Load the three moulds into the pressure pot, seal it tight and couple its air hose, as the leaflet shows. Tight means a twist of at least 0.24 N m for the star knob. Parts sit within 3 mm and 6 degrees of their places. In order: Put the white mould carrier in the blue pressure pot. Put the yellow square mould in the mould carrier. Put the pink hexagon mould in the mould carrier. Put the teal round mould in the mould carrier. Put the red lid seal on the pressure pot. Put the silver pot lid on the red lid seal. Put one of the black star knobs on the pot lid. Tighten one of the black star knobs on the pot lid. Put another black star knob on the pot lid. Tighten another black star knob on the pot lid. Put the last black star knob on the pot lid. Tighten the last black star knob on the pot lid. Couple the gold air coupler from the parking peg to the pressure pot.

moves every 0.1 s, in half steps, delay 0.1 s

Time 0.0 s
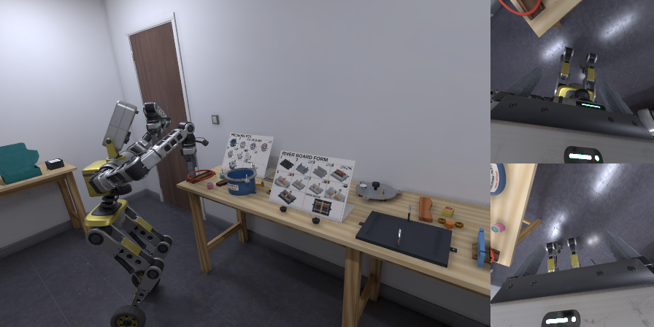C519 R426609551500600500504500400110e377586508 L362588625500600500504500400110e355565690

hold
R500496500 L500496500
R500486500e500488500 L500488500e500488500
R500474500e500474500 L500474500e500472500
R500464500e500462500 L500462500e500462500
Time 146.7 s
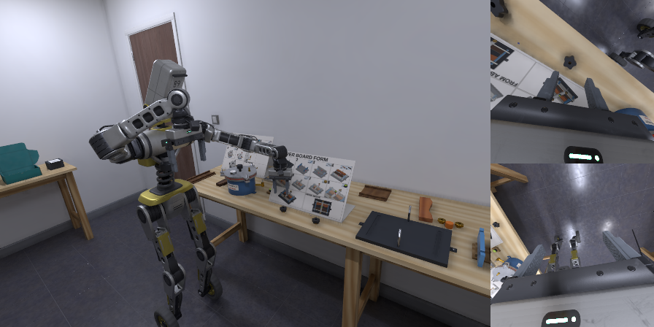C519 R447569452500600500435500424110e382545454 L535651547500600500406500534050e498599608

L503556496
L503556496
L502554499
L500550500
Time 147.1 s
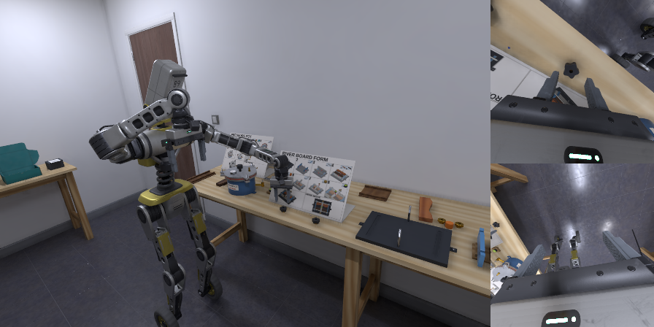C519 R447569452500600500435500424110e382545454 L536663546500600500406500534050e496603606

L500544500
L500534500
L500524500
hold
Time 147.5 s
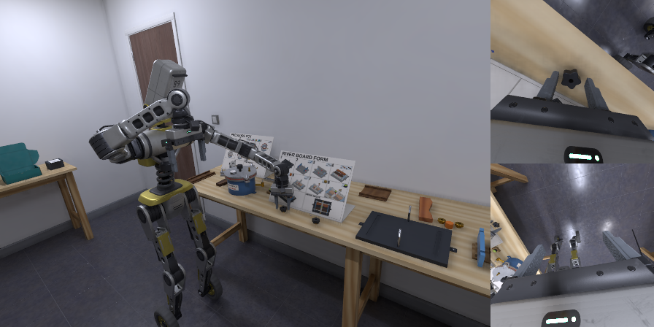C519 R447569452500600500435500424110e382545454 L536672546500600500406500534050e495605604

hold
hold
L500500500500498500500
L502500499500498500494
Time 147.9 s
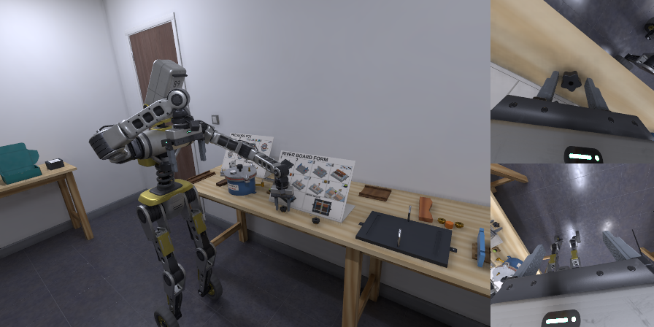C519 R447569452500600500435500424110e382545454 L536673546500600500406500533050e495605604

hold
L503496501
hold
hold
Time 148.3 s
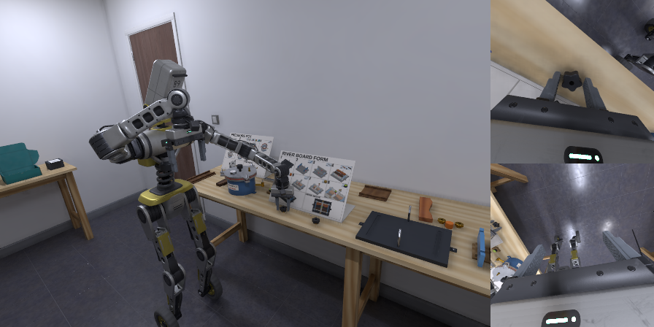C519 R447569452500600500435500424110e382545454 L536673546500600500406500533044e495605604

hold
hold
hold
L499502503
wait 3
L500500500500500500460
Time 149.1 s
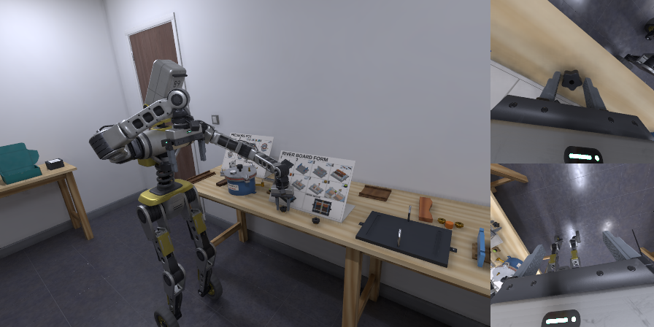C519 R447569452500600500435500424110e382545454 L536673547500600500406500533044e495605604

L500500500500500500460
L500500500500500500490
L500500500500500500490
L500500500500500500490
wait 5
L500482500
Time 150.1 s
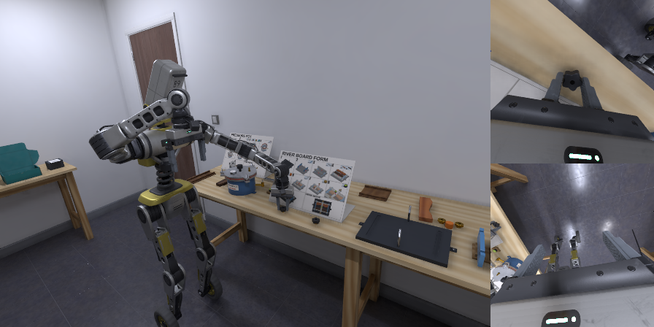C519 R447569452500600500435500424110e382545454 L536673547500600500406500533035e495605604

L499462498
L498438501
L495424503
L482422517
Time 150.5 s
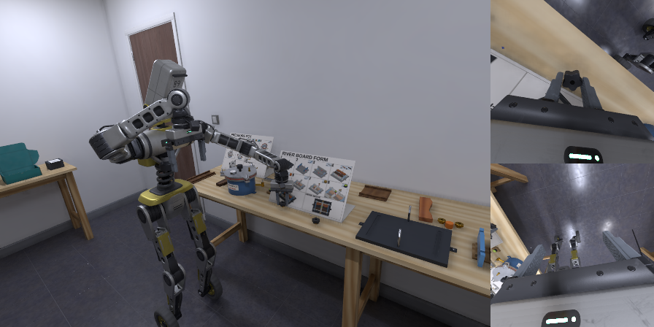C519 R447569452500600500435500424110e382545454 L536663547500600500406500533035e496603606

L468428529500498500500
L460436539501496502500
L454442544501496502500
L452442545501496502500
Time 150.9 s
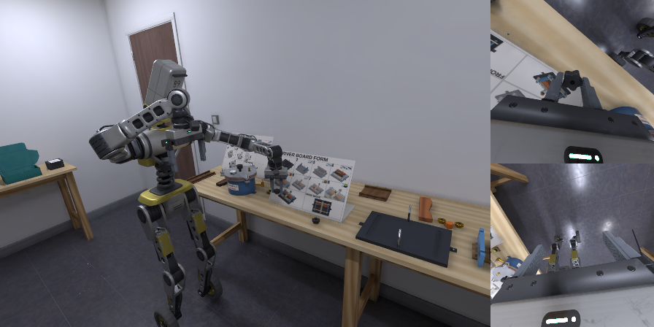C519 R447569452500600500435500424110e382545454 L528646555501600500405501531035e497597620

L450442546501496502500
L452442545501496502500
L454444549501496502500
L451454555499496503500
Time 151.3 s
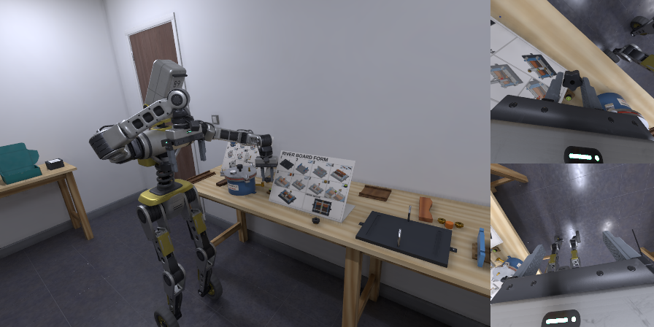C519 R447569452500600500435500424110e382545454 L517633565501600500404501528035e496591632

L447466562499496503500
L446478567501496502500
L445490570
L446496572501498502500
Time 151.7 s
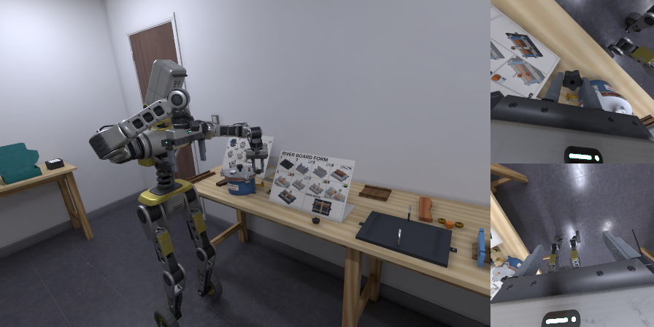C519 R447569452500600500435500424110e382545454 L505628579501600500403500526035e489581649

L449498572498496501500
L452498566
L459498558
L469498543501498502500
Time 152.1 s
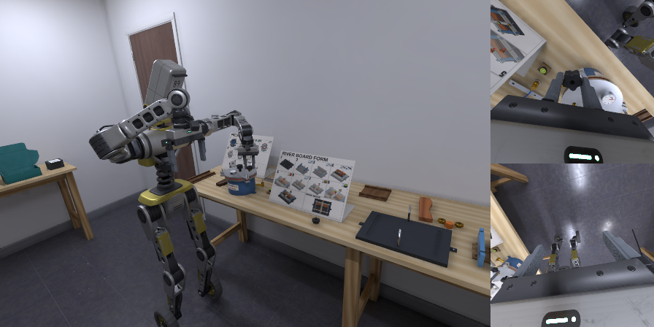C519 R447568452500600500435500424110e382545454 L495627593501600500403501524035e477561662

L480498530
L490498515
hold
L500500500
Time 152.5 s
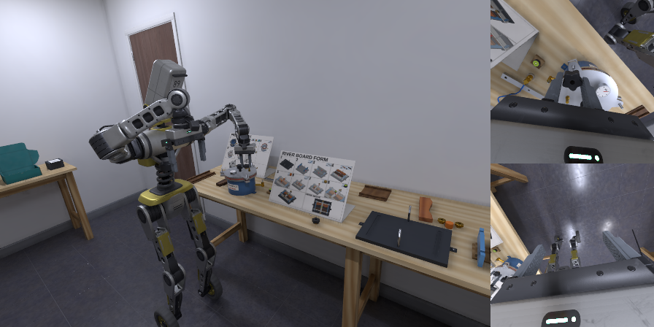C519 R447569452500600500435500424110e382545454 L492627597500600500403500523035e473555665

hold
L500502500
L500506500
L500512500
L498522501
